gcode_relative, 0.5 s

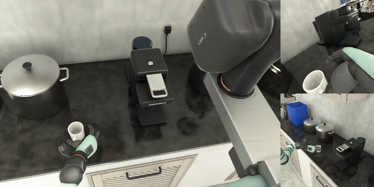R 531 278 89, 74 34 -58, 43 -91 1, 92, tips 15 -6 124, 25 99 125, 5 103 125, -11 40 66, -27 38 59. Camera 27 184 1026, 58 -17 -80, -20 -98 7

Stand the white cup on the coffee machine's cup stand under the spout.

G91 G1 X37.8 Y16.4 Z-30.7 A0.0 B0.0 C0.0 S53.7
M100 (thumb) 0.2 14.1 0.3
M100 (index) -1.6 -17.5 0.2
M100 (middle) 0.0 -17.8 0.0
